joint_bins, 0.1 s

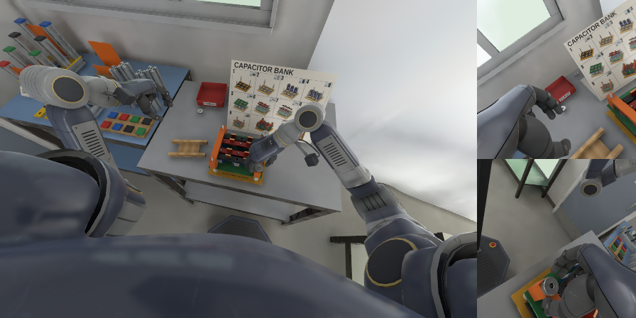R joints 31 45 -70 101 78 -94 -56, 339 -12 141, 0 -1 -100, -45 89 0, 40, tips 15 19 124, 24 74 125, 6 75 125, -10 40 66, -22 39 60. L joints 73 40 -34 123 60 -105 2, 402 322 280, 13 -17 -98, -98 10 -15, 40, tips 15 -19 124, 24 -74 126, 6 -74 126, -10 -40 66, -22 -39 59. Torso joints 669. Base. Head 12 63. Camera 95 14 660, 44 9 -89, 21 -98 0

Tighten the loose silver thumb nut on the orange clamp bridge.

129 126 126 127 126 129 126 107 128 128 128 128 128 128 128 128 128 128 128 128 128 128 128 128 128 128 128 128 128 128 107 128 128 128 128 128 128 128 128 128 128 128 128 128 128 128 128 128 128 128 128 128
